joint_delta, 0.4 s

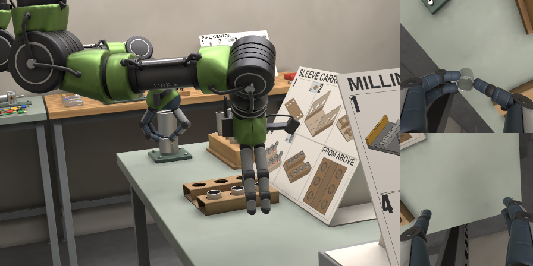R joints 37 -7 99 39 -102 79, 377 -358 962, 0 -1 -100, -34 -94 1, 126, tips 0 -75 145, 12 74 147, -12 74 147. L joints 1 -15 104 30 -64 126, 411 183 947, -1 3 -100, 70 -72 -3, 21, tips 0 19 129, 12 -17 130, -12 -20 131. Torso joints 845. Base. Camera -78 -1244 1284, 37 90 -21, 92 -39 -6

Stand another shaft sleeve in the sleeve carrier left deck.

R500500500500500500499t500499500i500500501m500500500 L291543462428554651485t500494498i500503498m500507497 B500500500
